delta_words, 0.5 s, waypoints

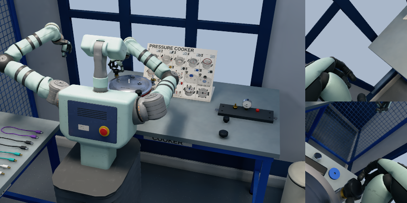R -214 892 1794, 0 100 0, -84 0 54, 24, tips 13 14 91, 13 65 91, 5 37 62. L -485 807 1830, 0 100 0, -28 0 -96, 18, tips 14 -18 91, 14 -60 92, 5 -37 63. Base. Camera 1924, -1 52 85, 100 1 0

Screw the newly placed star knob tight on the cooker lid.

R left 2 down 1 ccw 59 close 7t501505500i501495500m500500500 L right 0 tipaway 0t499500500i500500500m500500500 B500500500
